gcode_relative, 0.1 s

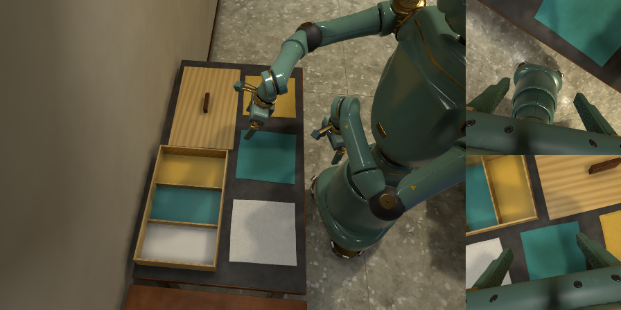R 609 -92 1021, 29 -10 -95, -32 -95 0, 103. L 349 18 941, 0 0 -100, 0 -100 0, 105. Base. Camera 816 563 1958, -12 -50 -86, -97 23 0

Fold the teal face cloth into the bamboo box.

T1 G91 G1 X0.5 Y0.6 Z-0.1 A0.0 B0.0 C0.0 S96.0
T2 G91 G1 X5.2 Y-2.5 Z-2.3 A-0.2 B-1.1 C-1.0 S95.8
